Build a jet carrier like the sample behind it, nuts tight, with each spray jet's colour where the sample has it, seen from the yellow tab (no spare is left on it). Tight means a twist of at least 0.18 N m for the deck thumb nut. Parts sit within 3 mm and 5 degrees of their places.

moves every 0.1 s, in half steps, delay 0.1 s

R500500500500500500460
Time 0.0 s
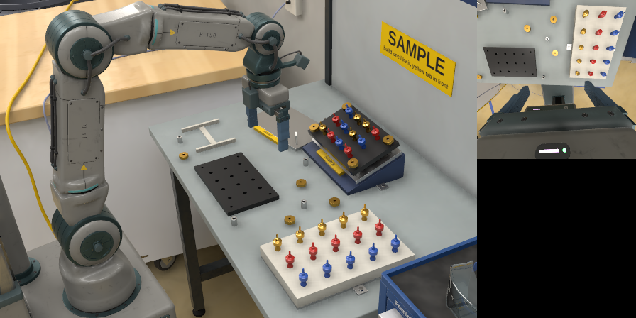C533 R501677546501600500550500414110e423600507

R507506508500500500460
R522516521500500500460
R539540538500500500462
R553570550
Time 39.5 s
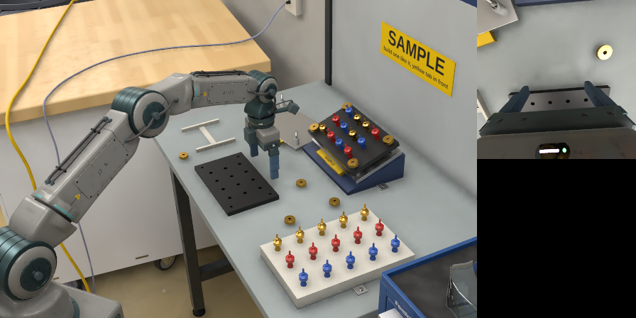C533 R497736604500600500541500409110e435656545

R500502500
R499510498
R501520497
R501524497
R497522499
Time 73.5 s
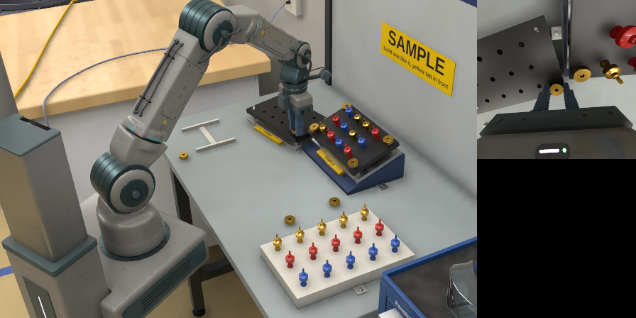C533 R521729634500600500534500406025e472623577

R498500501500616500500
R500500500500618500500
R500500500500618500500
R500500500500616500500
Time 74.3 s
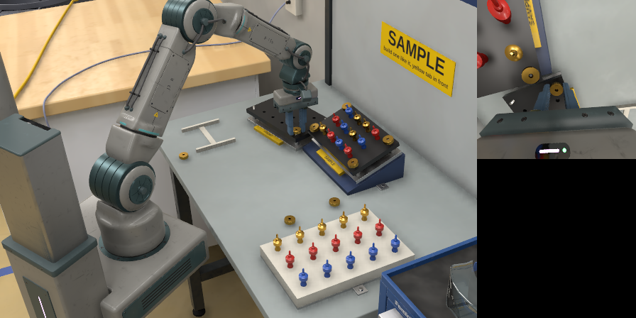C533 R521729634500600500403500476025e462623588

R500500500500528500500
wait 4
R499500498
hold
hold
R501500497500454500510e516498485
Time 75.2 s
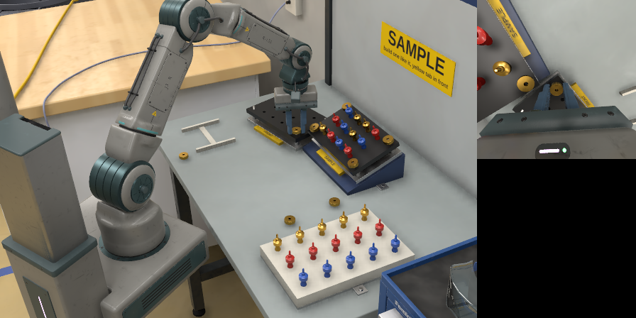C533 R521729634500600500400500497025e460624590

R499500498500406500507
R500500500500384500500
R500500500500384500500
R500498500500384500500
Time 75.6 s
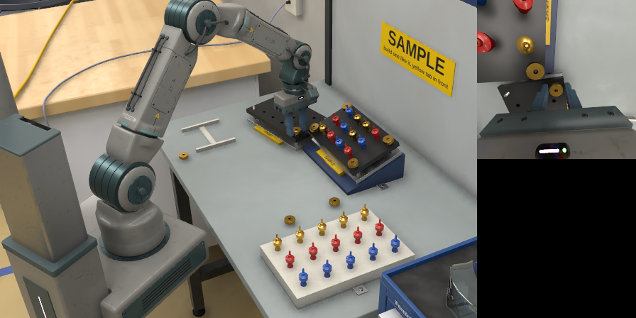C533 R521729634500600500421500438032e463623586

R500498500500384500500
R500500500500384500500
R500500500500384500500e529504471
R500500500501384502500
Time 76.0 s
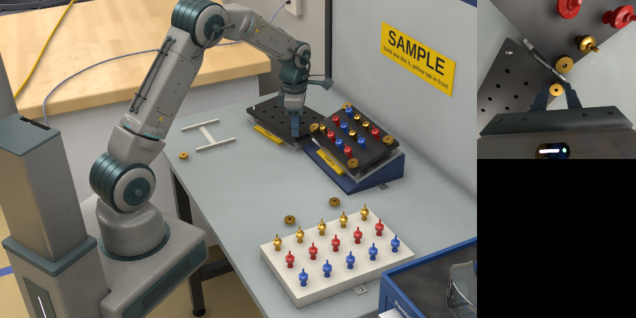C533 R521729634501600500493500400032e468623581

R500498500501400502468
R500500500500476500500
R500500500500562500500
R500500500500608500500
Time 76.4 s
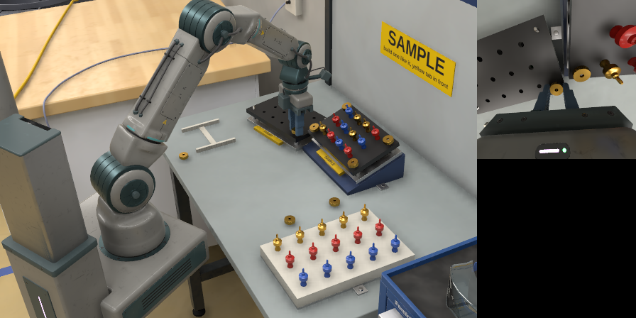C533 R521729634500600500534500406024e472623577

R500500500500616500500
R501500497498616501500
R501500497498616501500
R501500497498618501500
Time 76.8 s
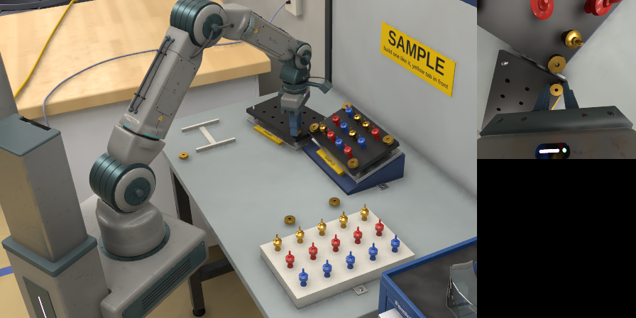C533 R521729634500600500453500412024e467623582

R501500497497618499500
R501500497497616499500
R501500497498608501500e484502519
R501500497500570500500
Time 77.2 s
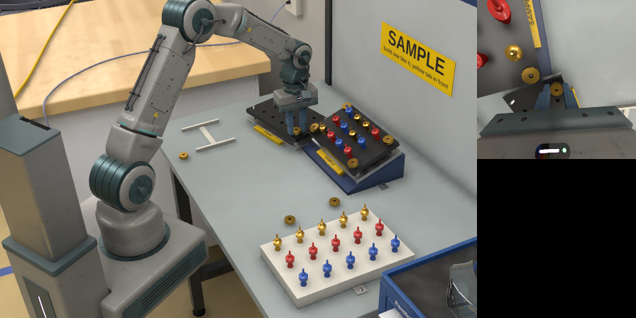C533 R521729634500600500403500476024e462623588

R501500497500528500500
hold
hold
R501500497500452500510
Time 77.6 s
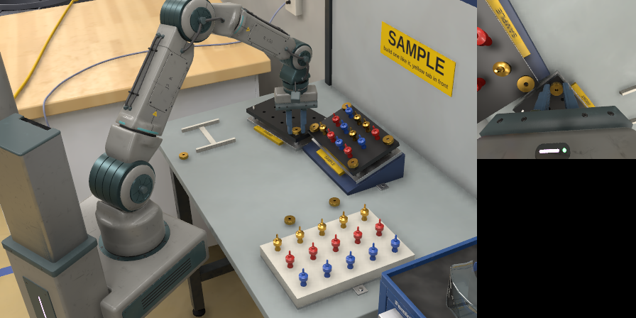C533 R521729634500600500400500498024e461623589

R501500497500406500508
R501500497500384500500
R499500503500382500500
R499500503500382500500
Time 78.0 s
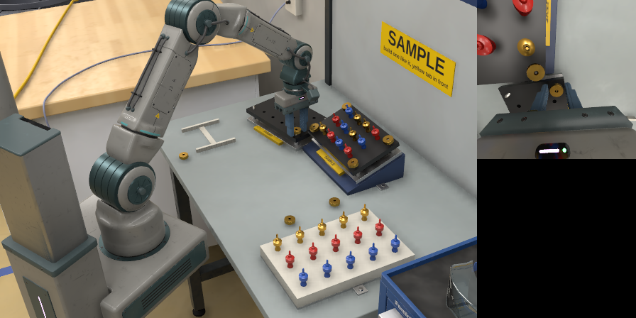C533 R521729634500600500421500439032e463623586

R500500500500384500500
R500500500500384500500
R498498501500384500500e527502470
R500500500500384500500
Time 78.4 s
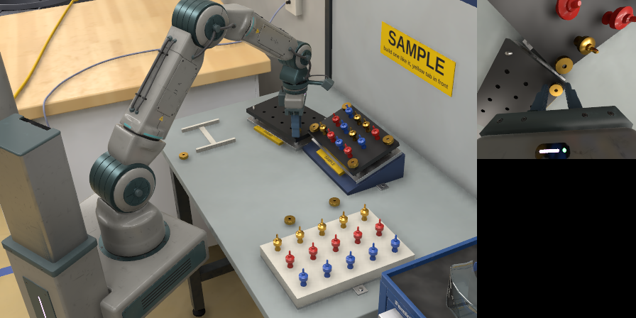C533 R521729634501600500493500400032e468623581

R500500500501400502468
R500500500500476500500
R500500500500562500500
R500500500500608500500
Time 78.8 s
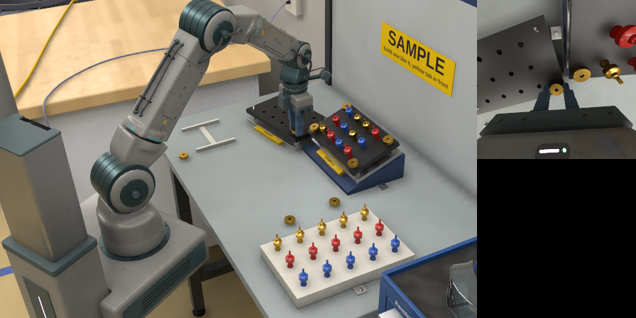C533 R521729634500600500533500406025e472623577

R499500498500616500500
R499500498500616500500
R499500498500616500500
R499500498500618500500
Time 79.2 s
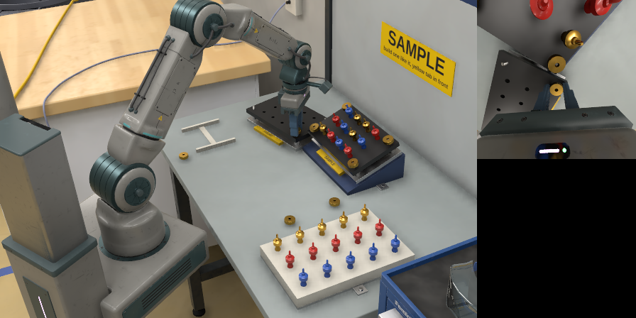C533 R521729634500600500453500412025e467623582

R499500498498618501500
R499500498498616501500
R499500498498608501500
R499500498498570501500
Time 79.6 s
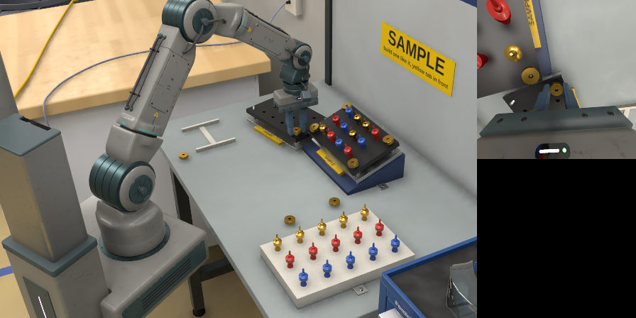C533 R521729634500600500403500476025e462623588

R499500498500528500500
hold
hold
R499500498498452501510e516498485
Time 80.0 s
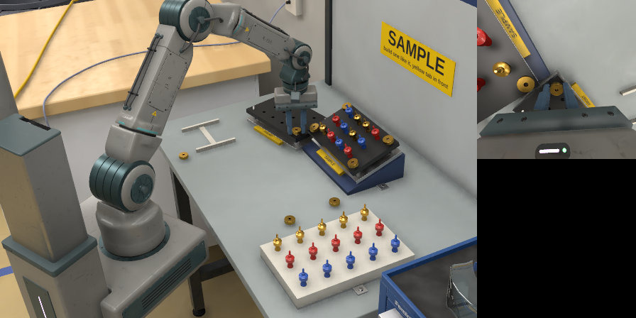C533 R521729634500600500400500498025e460624590

R499500498498406501507
R502498499500384500500
R501500502502382499500
R500500500502382499500
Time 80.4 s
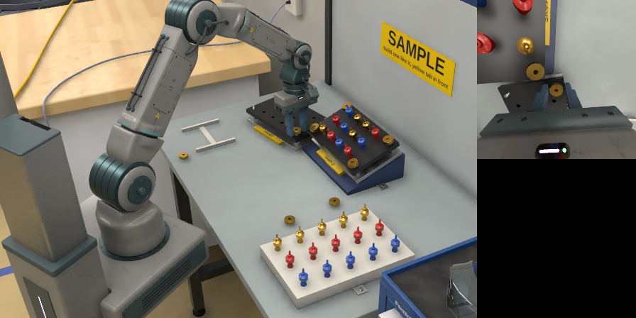C533 R521729634500600499415500447032e463623586

R500500500500384500500
R500498500500384500500
R499498503500384500500
R500500500500384500500e529504471
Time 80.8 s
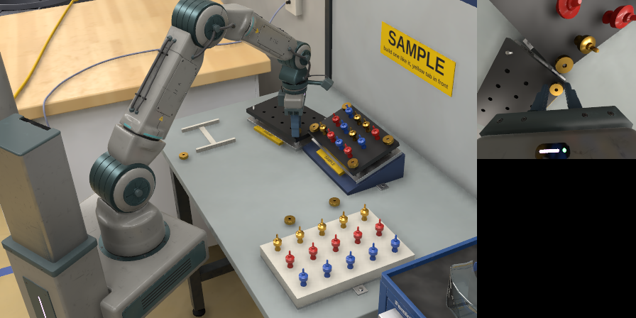C533 R521729634501600500493500400032e468623581

R500500500498398501468
R502500499500476500500
R500500500500562500500
R500500500500608500500
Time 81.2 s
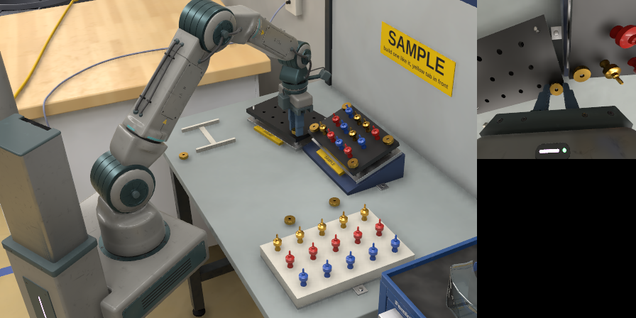C533 R521729634501600500534500406025e472623577

R500500500500618500500
R500500500500618500500
R499500498500616500500
R499500498500616500500
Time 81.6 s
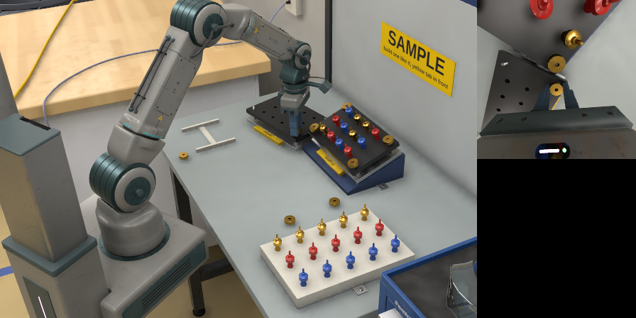C533 R521729634500600500453500412025e467623582

R499500498500616500500
R501500497498618501500
R501500497498610501500
R501500497500570500500
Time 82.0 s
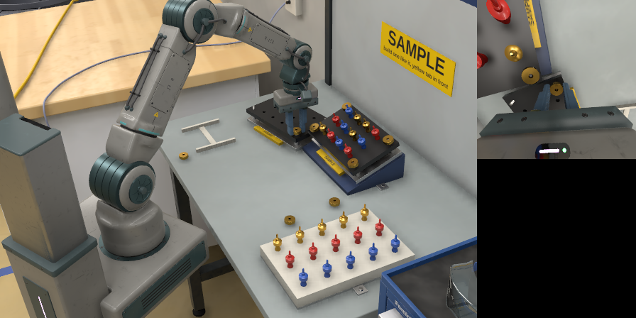C533 R521729634500600500403500476025e462623588

hold
R499500498500504500500
R500500496
R500500496498492501510
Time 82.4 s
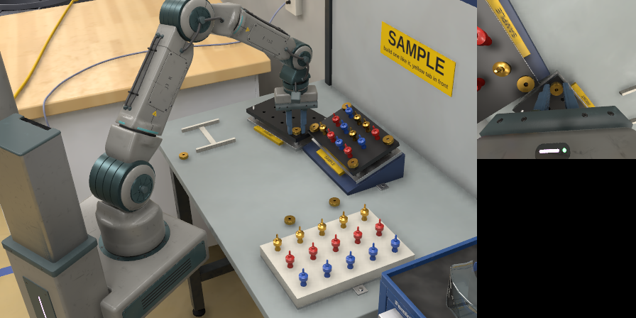C533 R521729634500600500400500497025e460624590

R499500498497452499507e514498486
R501500497499410498500
R501500497500386500500
R499500498500382500500
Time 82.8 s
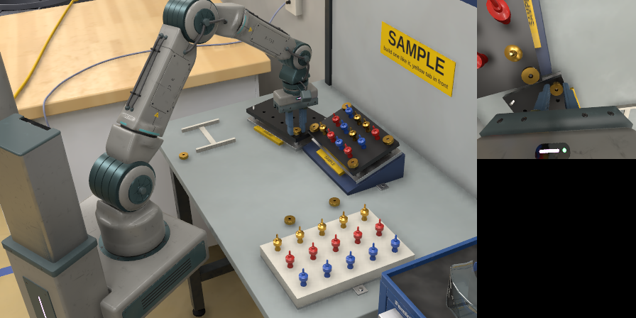C533 R521729634500600500410500457025e462623587

R499500498500382500500
R500500500500382500500
R501500502500382500500
R501500502500382500500
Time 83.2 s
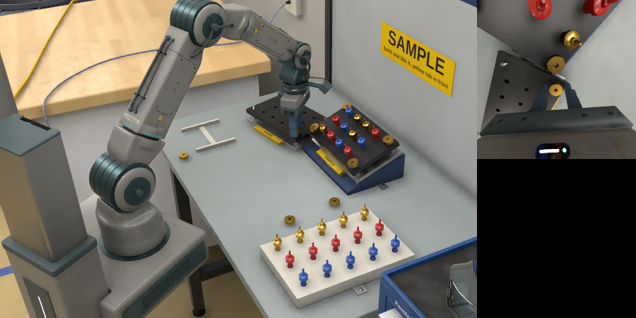C533 R521729634501600500472500404032e467623582

R500498500500384500500
R498498501500400500468
R500500500501476502500
R500502500500560500500e493502509
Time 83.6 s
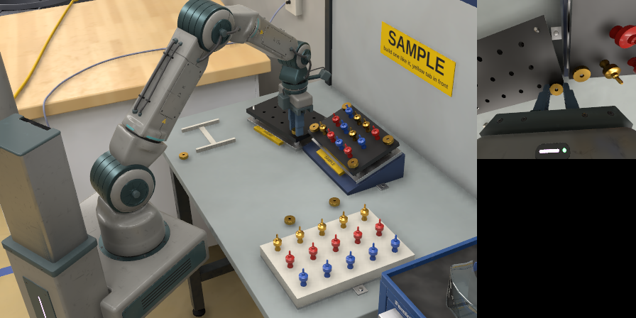C533 R521729634501600500544500410025e471623578

R500502500500608500500
R500502500500618500500
R499502498500620500500
R499502498500618500500
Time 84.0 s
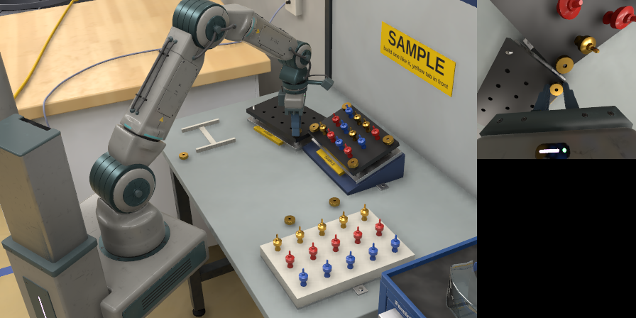C533 R521729634500600500473500404024e468623581

R499502498498618501500
R499502498498618501500
R499502498500618500500
R499502498500608500500
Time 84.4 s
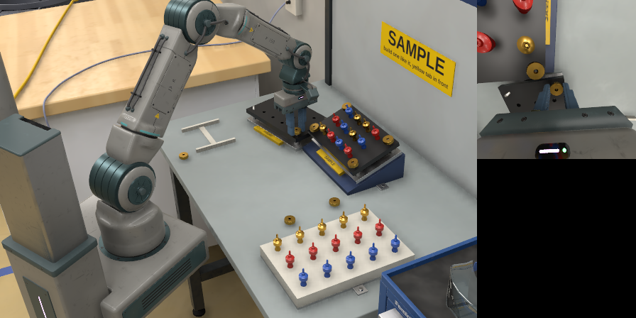C533 R521729634500600500410500457024e463623586

R499502498498570501500
R499502498498528501500
hold
hold
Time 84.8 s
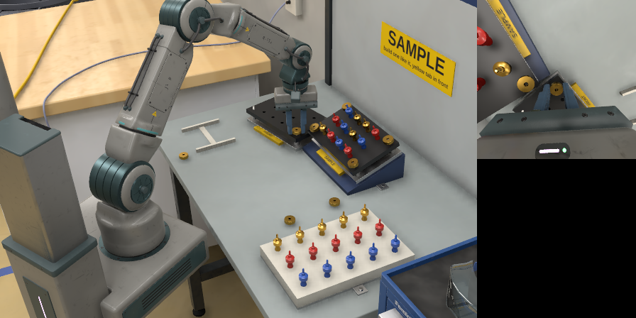C533 R521729634500600500400500497024e460624590

R499502498500452500510
R499502498500406500507e524496475
R500500500500384500500
R502498499500382500500
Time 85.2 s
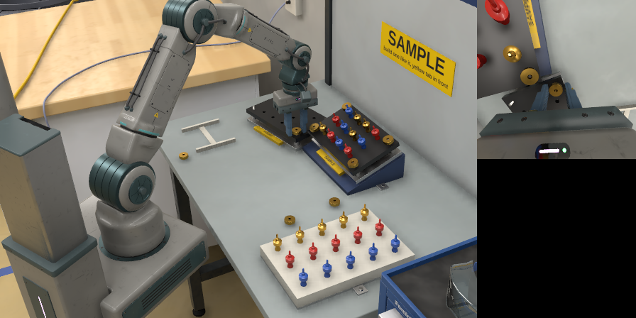C533 R521729634501600500410500457031e462623588

R501498502500382500500
R500498500501384502500
R500498500501384502500
R500500500500384500500
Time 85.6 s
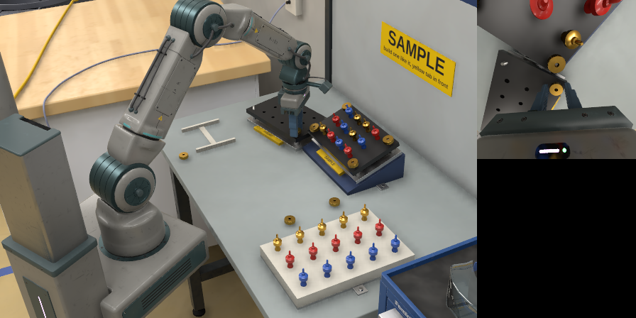C533 R521729634500600500472500404031e467623582

R501500502500384500500
R501500502500398500468
R500500500500476500500e509502490
R497500499500562500500
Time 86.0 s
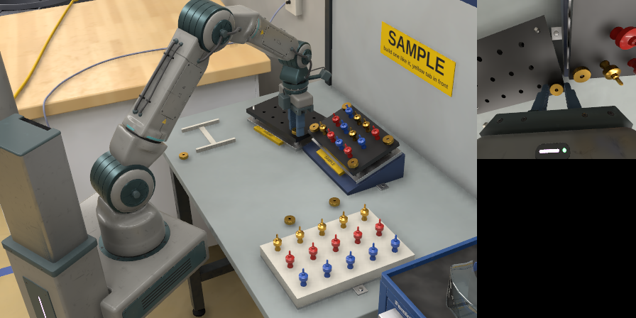C533 R521729634500600500545500410025e471623578

R497500499500608500500
R497500499500618500500
R497502499500620500500
R497502499500618500500
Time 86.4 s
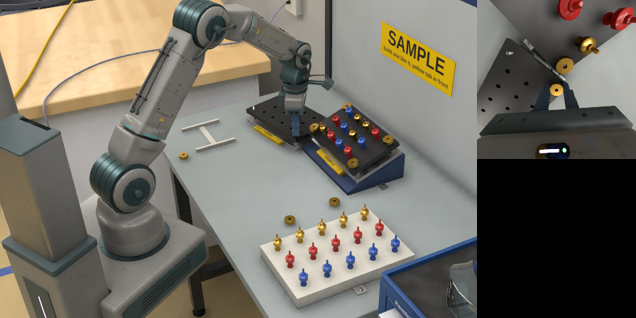C533 R521729634500600500473500404025e468623581

R499502498500618500500
R499502498500618500500
R499502498500618500500
R499502498498610501500
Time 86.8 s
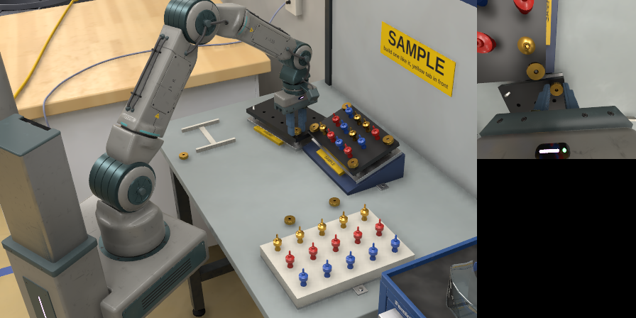C533 R521729634500600500410500456025e463623586

R499502498498572501500
hold
R499500498500506500500
hold
